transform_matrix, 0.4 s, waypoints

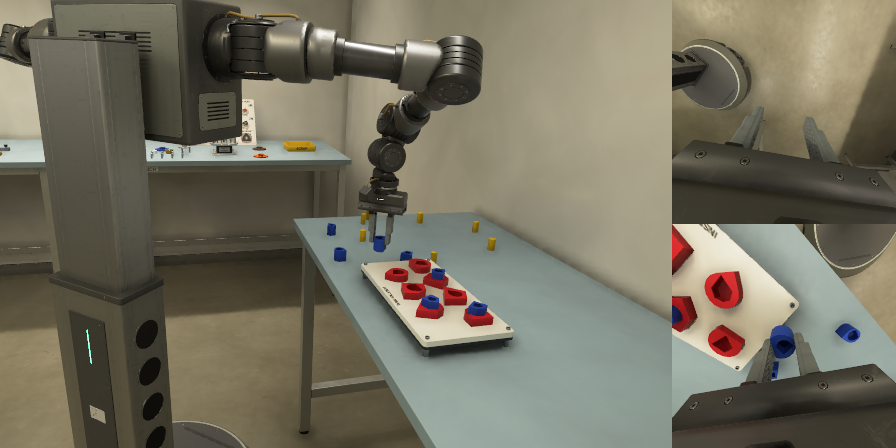R 316 -452 948, 0 0 -100, -9 100 0, 28. L 344 480 1005, 0 0 -100, 84 54 0, 56. Base. Camera -783 -839 1357, 86 40 -31, 43 -90 4
right matrix: -0.996 -0.087 0.005 0.316 -0.087 0.996 0.002 -0.452 -0.005 0.002 -1.000 0.948; gripper: 0.028
left matrix: -0.539 0.843 -0.003 0.344 0.843 0.539 0.003 0.480 0.004 -0.002 -1.000 1.005; gripper: 0.056
base: 0.000 0.000 0.000

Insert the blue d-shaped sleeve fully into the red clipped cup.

right matrix: -0.836 -0.549 0.000 0.217 -0.549 0.836 0.000 -0.549 0.000 0.000 -1.000 0.955; gripper: 0.024
left matrix: -0.539 0.842 -0.003 0.344 0.842 0.539 0.003 0.480 0.005 -0.001 -1.000 1.005
